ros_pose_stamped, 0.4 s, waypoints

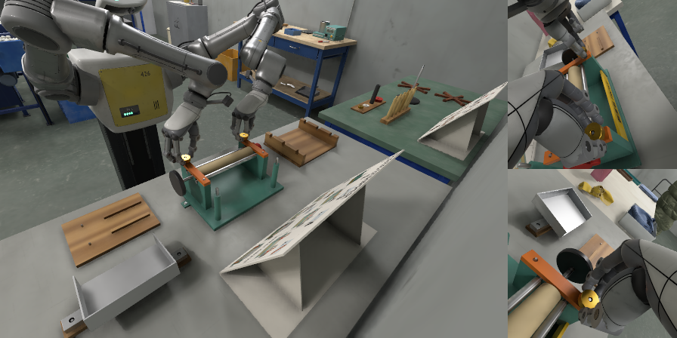R 539 -37 133, 0 0 -100, 17 -99 0, 22, tips 15 31 134, 26 68 135, 7 70 133, -11 45 61. L 538 180 131, 0 1 -100, -17 98 1, 21, tips 15 -30 134, 26 -65 135, 7 -69 135, -11 -44 65. Base. Camera 1074 -295 554, -55 56 -62, 67 74 7
right_pose: {position: {x: 0.5390, y: -0.0373, z: 0.1328}, orientation: {x: 0.997, y: 0.083, z: 0.001, w: 0.001}}
right_gripper: {position: 0.0215}
right_thumb: {thumb_x: 0.0154, thumb_y: 0.0314, thumb_z: 0.1340}
right_index: {index_x: 0.0261, index_y: 0.0684, index_z: 0.1354}
right_middle: {middle_x: 0.0067, middle_y: 0.0700, middle_z: 0.1333}
right_ring: {ring_x: -0.0107, ring_y: 0.0452, ring_z: 0.0612}
left_pose: {position: {x: 0.5378, y: 0.1801, z: 0.1315}, orientation: {x: -0.087, y: 0.996, z: 0.004, w: 0.002}}
left_gripper: {position: 0.0208}
left_thumb: {thumb_x: 0.0151, thumb_y: -0.0297, thumb_z: 0.1341}
left_index: {index_x: 0.0258, index_y: -0.0646, index_z: 0.1351}
left_middle: {middle_x: 0.0071, middle_y: -0.0686, middle_z: 0.1355}
left_ring: {ring_x: -0.0108, ring_y: -0.0436, ring_z: 0.0647}
base: {forward: 0.0000, left: 0.0000, turn_left: 0.000}

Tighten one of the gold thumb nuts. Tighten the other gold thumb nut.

right_pose: {position: {x: 0.5392, y: -0.0390, z: 0.1320}, orientation: {x: 0.929, y: -0.370, z: -0.001, w: 0.002}}
right_gripper: {position: 0.0068}
right_thumb: {thumb_x: 0.0164, thumb_y: 0.0491, thumb_z: 0.1286}
right_index: {index_x: 0.0240, index_y: 0.0578, index_z: 0.1322}
right_middle: {middle_x: 0.0068, middle_y: 0.0681, middle_z: 0.1326}
right_ring: {ring_x: -0.0106, ring_y: 0.0462, ring_z: 0.0606}
left_pose: {position: {x: 0.5389, y: 0.1788, z: 0.1302}, orientation: {x: 0.367, y: 0.930, z: 0.003, w: 0.001}}
left_gripper: {position: 0.0059}
left_thumb: {thumb_x: 0.0161, thumb_y: -0.0484, thumb_z: 0.1291}
left_index: {index_x: 0.0245, index_y: -0.0569, index_z: 0.1327}
left_middle: {middle_x: 0.0065, middle_y: -0.0569, middle_z: 0.1306}
left_ring: {ring_x: -0.0109, ring_y: -0.0453, ring_z: 0.0607}
base: {forward: 0.0000, left: -0.0001, turn_left: 0.000}
